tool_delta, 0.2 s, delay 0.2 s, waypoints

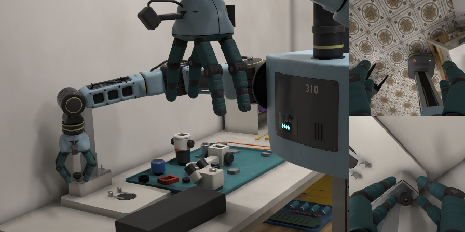R -300 480 1539, -4 99 15, -98 -1 -20, 32, tips 18 -24 131, 19 24 131, -19 24 131, -19 -24 131. L 36 137 771, 0 100 0, -47 0 88, 112, tips 19 66 131, 19 -66 131, -19 -66 131, -19 66 131. Base. Camera 567, -1 20 98, 100 5 0

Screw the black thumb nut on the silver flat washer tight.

R501500500501501498501t500501499i500500500m500500500r500500499 L500500500500500500500 B500500500
